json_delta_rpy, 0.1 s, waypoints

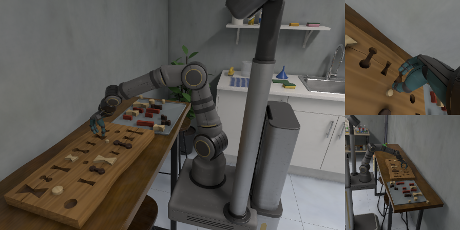R 536 8 84, 0 0 -100, 95 -32 -1, 33, tips 12 16 104, 20 62 105, 5 62 105. Base. Camera 1 746 580, 24 -87 -43, -96 -27 1

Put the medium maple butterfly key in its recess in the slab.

{"arm": {"position": {"x": 2.3, "y": -103.7, "z": 0.1}, "rotation": {"roll": -0.4, "pitch": -0.1, "yaw": -21.5}, "thumb": {"thumb_x": -0.2, "thumb_y": 0.7, "thumb_z": 0.1}, "index": {"index_x": 0.1, "index_y": -0.5, "index_z": 0.0}, "middle": {"middle_x": 0.4, "middle_y": -0.4, "middle_z": -0.6}}, "base": {"forward": 0.4, "left": 0.4, "turn_left": 0.0}}
